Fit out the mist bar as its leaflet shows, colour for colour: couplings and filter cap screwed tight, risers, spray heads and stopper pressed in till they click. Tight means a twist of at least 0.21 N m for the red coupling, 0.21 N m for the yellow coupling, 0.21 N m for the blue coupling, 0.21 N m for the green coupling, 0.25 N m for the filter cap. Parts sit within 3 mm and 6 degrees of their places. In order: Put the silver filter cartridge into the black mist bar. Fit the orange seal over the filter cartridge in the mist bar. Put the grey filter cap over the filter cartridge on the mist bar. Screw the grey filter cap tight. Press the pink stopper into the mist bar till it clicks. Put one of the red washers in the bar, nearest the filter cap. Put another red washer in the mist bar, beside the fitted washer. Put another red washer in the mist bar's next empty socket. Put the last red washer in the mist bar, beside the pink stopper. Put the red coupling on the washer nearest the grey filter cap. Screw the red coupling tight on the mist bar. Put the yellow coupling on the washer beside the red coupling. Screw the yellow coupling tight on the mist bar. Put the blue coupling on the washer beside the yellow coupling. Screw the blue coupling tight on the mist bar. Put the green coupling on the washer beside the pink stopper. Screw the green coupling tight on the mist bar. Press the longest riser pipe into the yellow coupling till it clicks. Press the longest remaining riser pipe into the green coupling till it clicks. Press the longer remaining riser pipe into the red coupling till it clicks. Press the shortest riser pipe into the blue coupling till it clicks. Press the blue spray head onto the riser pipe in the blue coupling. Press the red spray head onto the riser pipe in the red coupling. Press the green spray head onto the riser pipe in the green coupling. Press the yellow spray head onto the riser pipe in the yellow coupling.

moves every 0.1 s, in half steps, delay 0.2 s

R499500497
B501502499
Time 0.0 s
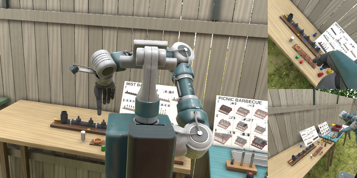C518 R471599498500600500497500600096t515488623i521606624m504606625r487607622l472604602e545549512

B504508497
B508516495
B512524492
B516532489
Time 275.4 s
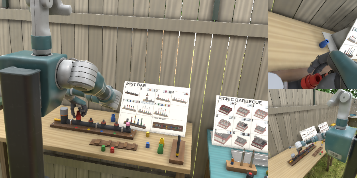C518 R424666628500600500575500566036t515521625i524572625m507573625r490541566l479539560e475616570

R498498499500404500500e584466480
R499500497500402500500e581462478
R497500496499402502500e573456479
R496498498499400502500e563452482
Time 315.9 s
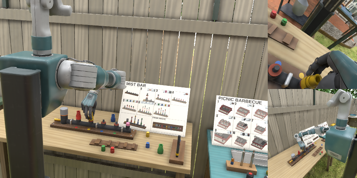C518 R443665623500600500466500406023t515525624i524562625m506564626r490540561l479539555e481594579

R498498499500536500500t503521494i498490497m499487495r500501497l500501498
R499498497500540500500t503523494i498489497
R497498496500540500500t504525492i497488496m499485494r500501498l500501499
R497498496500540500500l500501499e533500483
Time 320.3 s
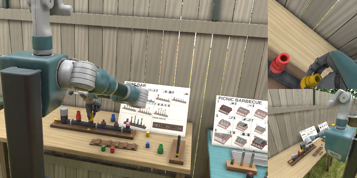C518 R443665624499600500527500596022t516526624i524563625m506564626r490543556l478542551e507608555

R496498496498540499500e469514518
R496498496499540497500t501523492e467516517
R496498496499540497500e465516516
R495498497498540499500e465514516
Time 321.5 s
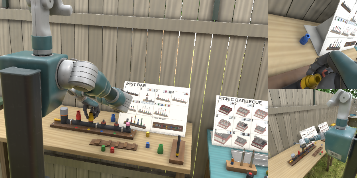C518 R443665624500600500589500545022t515526624i524563625m506564626r490543556l478542551e488617563

hold
hold
Rt501514496i499492497m500491496
Rt500502500i500499500m500498500
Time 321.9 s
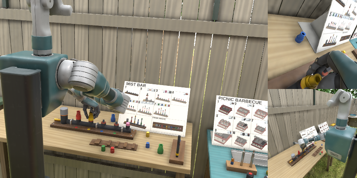C518 R443665624500600501593500537022t515526624i524563625m506564626r490543556l478542551e486618564

Rt500499500i500501500m500501500
Rt500499500i499502500m500501500
Rt500498500i499502500m500502500
Rt500497500i499502500m500502500
Rt500495500i500507500m500506499r500499502l500499502
Rt500498500i500507499m501506499r500497504l500499503
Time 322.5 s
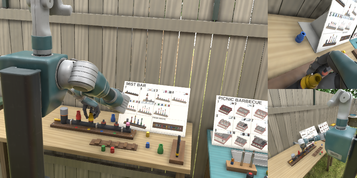C518 R443665624500600500593500537027t515524624i524566626m506567626r490543556l478542551e485618564

Rm501505499r500498506l501498506
Ri500501500m501501500r500499504l500499504
Rr500500502
Rm500499500r500500502l500500502
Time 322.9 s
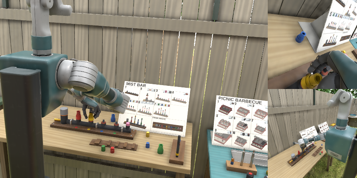C518 R443665624499600500593500538037t515521624i524573625m506573625r490540560l478541554e485618564

Rr500500502
Rr500500502
Rr500500502l500500502
R499500497501496498500r500500502
R501500494499482497500r500500502
R503500495498464499500l501499501e535484493
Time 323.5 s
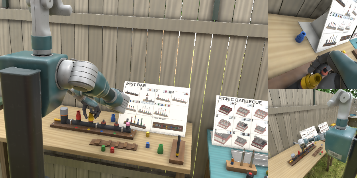C518 R443665624500600500593500537036t515521624i524573626m506573625r490540564l478540558e485618564

R502498496500444500500e554474487
R499498497500426500500e566470480
R499498497500412500500e575464471
R498500499499404502500e579460464
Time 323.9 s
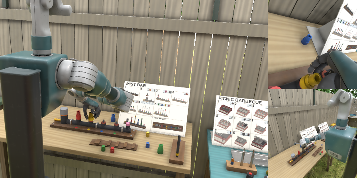C518 R443666623500600500581500558036t515521624i524573626m506573625r490540566l479539560e492616562

R498498499499400502500e576456460
R497498496499398502500e569452461
R496498498502398501500e561448468
R496498498501400503500
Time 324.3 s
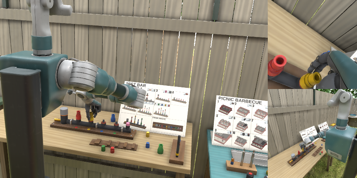C518 R444666623501600499528501596036t515521624i524573626m506573625r490540566l479539560e507608556

R498500499499408502500e532442494
R497496501499416502500e517432511
R497498501501426503500e506438519
R499496502501434503500e499456520
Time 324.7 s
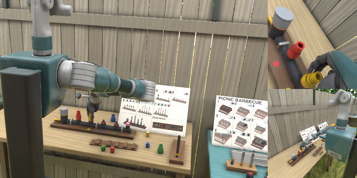C518 R444666623501600499459501591036t515521624i524573626m506573625r490540566l479539560e517597552

R500498500499438502500
R497496501500436500500
R496498500500432500500e481544506
R496498500499428502500e474558507
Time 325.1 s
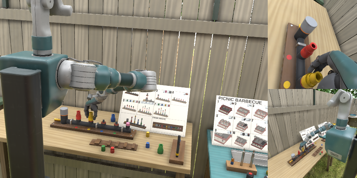C518 R444666623501600499421501561036t515521624i524573626m506573625r490540566l479539560e517587555

R497500496499420502500e459544524
R498498499500408500500e444522544
R496500498500400500500e430512559
R496500500500398500500e421504563
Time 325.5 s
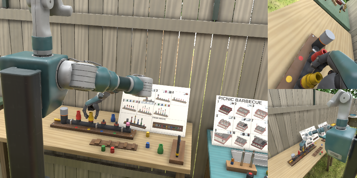C518 R444665623500600500401500514036t515521624i524573626m506573625r490540566l479539560e512595558

R498498499500398500500e412494563
R499500497501398498500e407490561
R499498497501398498500e405482555
R498498499502398496500e408480550
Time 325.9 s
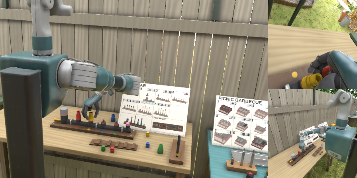C518 R444666623499600500416499445036t515521624i524573626m506573625r490540566l479539560e497596570

R498498499500414496500e424484536
R500500500500436496500e446490522
R501500498499464497500
R501498498501486498500
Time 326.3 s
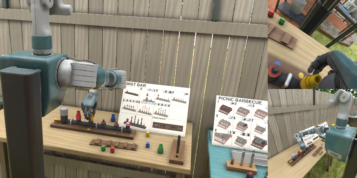C518 R443665623499600500470500405036t515521624i524573626m506573625r490540566l479539560e480593579

hold
hold
Ri500498500m500499500
Rt500504500i500494500m500495500
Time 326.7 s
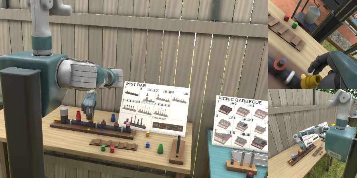C518 R444665623500600500486500401036t515521624i524573626m506573625r490540566l479539560e477592580

hold
Rt500504500i500494500m500495500
Rt500499500i500494500m500495500
Rt500498500i500494500m500495500
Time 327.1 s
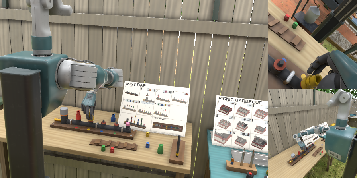C518 R444665623500600500486500401030t515523624i524568626m506569625r490540566l479539560e477592580

Rt500501500i500498500m500499500
Rt501512498i499495498m500496498r500500499l500500499
Rt502522495i498491497m499492496r500500497l500500497
Rt502526492i498488495m499488495l501500497
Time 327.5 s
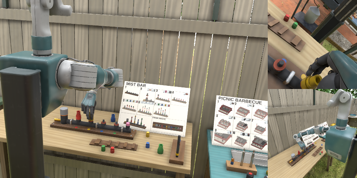C518 R444665623500600500486500401028t515522624i524564626m506566626r490540566l479539560e477592580

Ri498488496r500500497
Rt501520494m500489496r500500497l501501497
Rt501516496i498491498m500490497
Rr500500497
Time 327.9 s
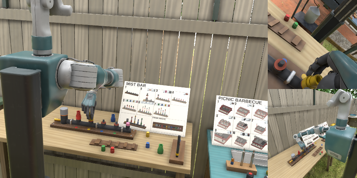C518 R444666623500600500486500401023t515526624i524563625m506565625r490540563l479539557e477592580

R496498498500506500500r500500497l500500498
R496500498500512500500l500500498
R496500498500520500500t500518495i499490497r500501497l500500498
R496500498500528500500t500521494i499489496m500489496l500501498
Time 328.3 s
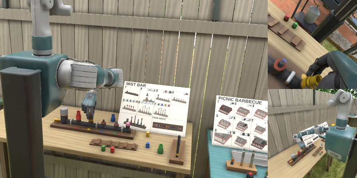C518 R444665623500600500484500401024t515525624i524563626m506565625r490540560l479540554e477592580

R496500498500534500500t501524493i498488496m500488495
R496500498500538500500t502525492i497488495m500487494r500501499l500501499
R496500498500540500500
R496500498502540501500r499501499l500501499
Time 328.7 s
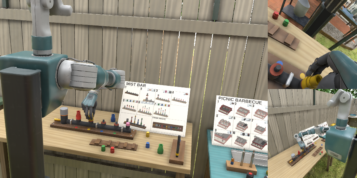C518 R444665623500600499466500406023t514525624i525562625m506565625r490541557l479541552e481593579

R496498498502540501500i498488496m499487495r499501499e532500485
R496498500500540500500e530498486
R496498500500540500500t502524492r500501499
R496498500500540500500t502523493i498489496m499488495
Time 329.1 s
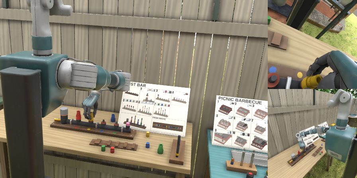C518 R444666623500600500441500419023t514526624i524562625m507565625r490542556l478542551e488595576

R496498500500540500500t502524492i498488496m499487494
R496498500500540500500
R496498498503540499500
R498498499503540499500m500487495
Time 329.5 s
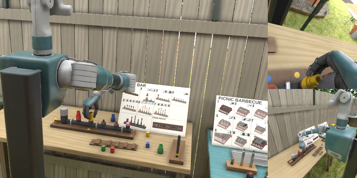C518 R443665623500600499421500439023t515526624i524562625m506565625r490543556l478542551e494595572

R498498499502538501500e531496478
R498498499500538500500t502521494i497490497m500488496e530494480
R498498499500540500500t502524492i497489496m499487494e529496479
R498498499500540500500
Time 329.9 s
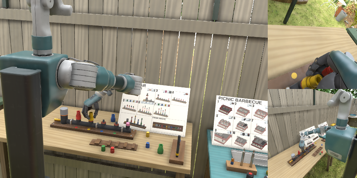C518 R443666623500600500407500464022t515526624i525562625m506565625r490543556l478542551e502596567

R497498501502540501500t502521493i498490496m499488495
R497498501502540501500t502524493i498488496m500487495
R497498501500540500500t502524492
R499498502501540498500
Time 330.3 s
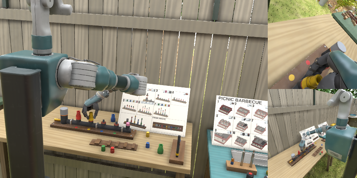C518 R443666623500600500400500491022t515526624i524562625m506565625r490543556l478542551e508595562

R500498500501538498500e523486485
R500498500501538498500e521482486
R500498500500540500500e518484487
R500498500500540500500e515482488
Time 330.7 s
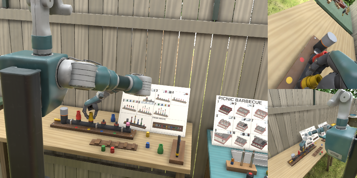C518 R443665623500600500402500520022t515526624i525562625m506565625r490543556l478542551e512593558

R500498500501540498500
R500498500501540498500
R500498500501540498500
R500498500501540498500
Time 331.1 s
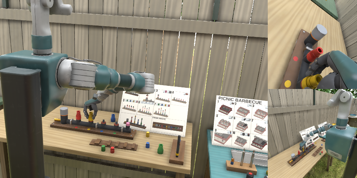C518 R442665623500600499411500546022t515526624i525562625m506566625r490543556l478542551e515590556

R500498500501540498500
R502498501501540498500
R503498499500540500500
R501498498500540500500
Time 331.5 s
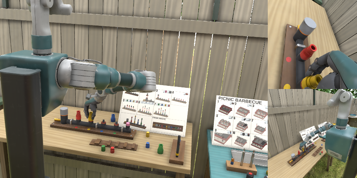C518 R442665623500600500428500569022t515526624i525562625m506566625r490543556l478542551e517588555

R503498499501540498500
R503498499499540497500m499486494
R503498499499542497500
R503498499499542497500e489520504
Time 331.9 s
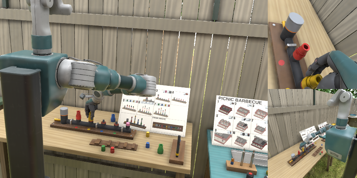C518 R442665623499600500450499587022t515527624i525562625m507566626r490543556l478542551e517593552

R503498499499540497500e487518507
R503500499499540497500e487518509
R503498499499540497500
R504498497499540497500
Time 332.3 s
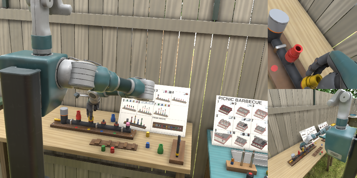C518 R442665624499600500476500597022t515527624i525562625m506566625r490543556l478542551e515598553

R504500497499542497500
R504500497499542497500
R504500497499540497500
R504498497499540497500
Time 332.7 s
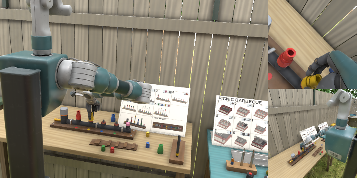C518 R442665624499600500505500600022t515527624i525562625m506566625r490543556l478542551e511603555

R504498497499542497500e472512520
R502500496499542497500
R502500496499540497500
R502500496498540499500
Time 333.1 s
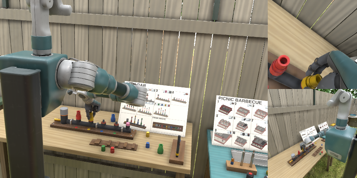C518 R442665624499600501533500594022t516527624i525562625m506565625r490543556l478542551e506606557

R503498495496540498500
R503498495496540498500
R503500495497540496500e467510517
R503498495499540497500e467510517
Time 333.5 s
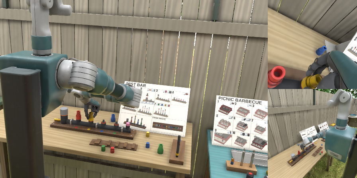C518 R442665624499600501558500582022t516527624i525562625m506565625r490543556l478542551e500610560

R501498494498540499500e465512516
R501498494498540499500
R501498494496536498500
R501498494496530498500
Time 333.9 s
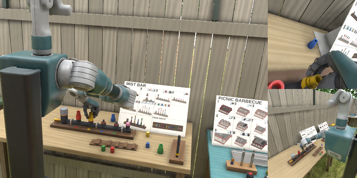C518 R443665624499600501578500562022t516527624i525562625m506565625r490543556l478542551e494613563

R501498494498522499500
R501498494498516499500
hold
hold
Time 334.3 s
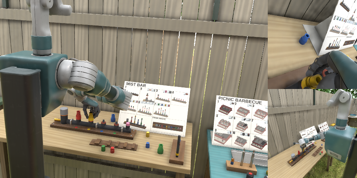C518 R443665624500600501590500544022t516527624i525561625m506565625r490543556l478542551e488615565

Rt500522494i497490497m500488495
Rt500510498i499495499m500494498
Rt500499500i500501500m500501500
hold
Rt500499500i500502500m500502500
Rt500499500i500502500m500502500
Rt499497500i500503500m500504500
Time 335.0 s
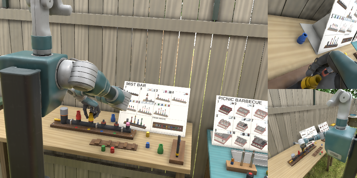C518 R443665624500600501591500541025t516524624i525563626m506566626r490543556l478542551e487615565

Rt499495500i500509500m500505500r500500503l500498504
Rt498496500i499509500r500499503l500499503
Rt499499500i499506500r500498507l501498506
Rt499502500i499501500r500499503l500499503
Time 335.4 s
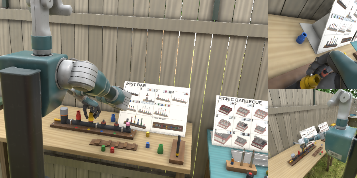C518 R443665624500600500591500541032t516521624i525567626m506570625r490543556l478541551e487615565

Rt500502500r500500502
Rr500500502l500500502
hold
hold
R496500494500486500500r500500502l500500502
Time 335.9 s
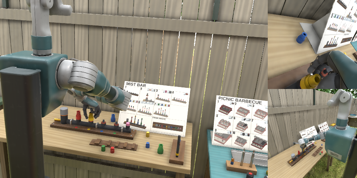C518 R443665624500600500591500541036t515521624i524572626m506572626r490541562l478539556e487615565

R497502492500470500500r500500502
R499500493501450498500r500500502e545480487
R499500497500432500500r500499502l501500501e558470482
R500498500500416500500e571462475
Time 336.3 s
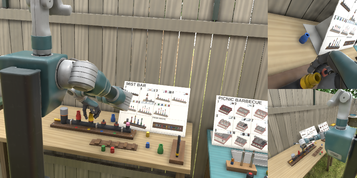C518 R443666623500600500587500550036t515521624i524572626m506572626r490541564l478539559e490615564

R498498499500406500500e577460467
R498498499500400500500e575456462
R498498499499400502500e569454461
R498498499499400502500e560450465
